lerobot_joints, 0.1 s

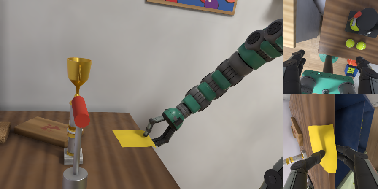R joints 70 12 18 28 35 11 56, 373 -701 1, 74 1 -67, -67 -1 -74, 27, tips 0 -23 145, 12 20 147, -12 22 146. L joints -15 5 -2 17 3 32 115, 530 58 289, 0 0 -100, 14 -99 0, 126, tips 0 75 145, 12 -74 147, -12 -74 147. Camera 742 144 426, -33 -90 -27, -94 31 13
{"right_j1.pos": 69.6, "right_j2.pos": 12.0, "right_j3.pos": 18.2, "right_j4.pos": 28.0, "right_j5.pos": 35.4, "right_j6.pos": 11.3, "right_j7.pos": 55.8, "right_grip.pos": 21, "right_thumb_x.pos": 0.0, "right_thumb_y.pos": -22.6, "right_thumb_z.pos": 145.2, "right_index_x.pos": 11.5, "right_index_y.pos": 20.4, "right_index_z.pos": 146.7, "right_middle_x.pos": -11.5, "right_middle_y.pos": 22.5, "right_middle_z.pos": 146.4, "left_j1.pos": -15.3, "left_j2.pos": 5.5, "left_j3.pos": -1.8, "left_j4.pos": 16.9, "left_j5.pos": 3.4, "left_j6.pos": 31.9, "left_j7.pos": 114.9, "left_grip.pos": 100, "left_thumb_x.pos": 0.0, "left_thumb_y.pos": 75.2, "left_thumb_z.pos": 145.4, "left_index_x.pos": 11.5, "left_index_y.pos": -74.1, "left_index_z.pos": 146.5, "left_middle_x.pos": -11.5, "left_middle_y.pos": -74.1, "left_middle_z.pos": 146.5}

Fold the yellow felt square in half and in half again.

{"right_j1.pos": 69.7, "right_j2.pos": 11.8, "right_j3.pos": 17.2, "right_j4.pos": 28.0, "right_j5.pos": 35.8, "right_j6.pos": 11.4, "right_j7.pos": 57.0, "right_grip.pos": 15, "right_thumb_x.pos": 0.0, "right_thumb_y.pos": -18.6, "right_thumb_z.pos": 145.2, "right_index_x.pos": 11.5, "right_index_y.pos": 15.4, "right_index_z.pos": 146.7, "right_middle_x.pos": -11.5, "right_middle_y.pos": 18.5, "right_middle_z.pos": 146.4, "left_j1.pos": -15.3, "left_j2.pos": 5.5, "left_j3.pos": -1.8, "left_j4.pos": 16.9, "left_j5.pos": 3.4, "left_j6.pos": 31.9, "left_j7.pos": 114.9, "left_grip.pos": 100, "left_thumb_x.pos": 0.0, "left_thumb_y.pos": 75.2, "left_thumb_z.pos": 145.4, "left_index_x.pos": 11.5, "left_index_y.pos": -74.1, "left_index_z.pos": 146.5, "left_middle_x.pos": -11.5, "left_middle_y.pos": -74.1, "left_middle_z.pos": 146.5}
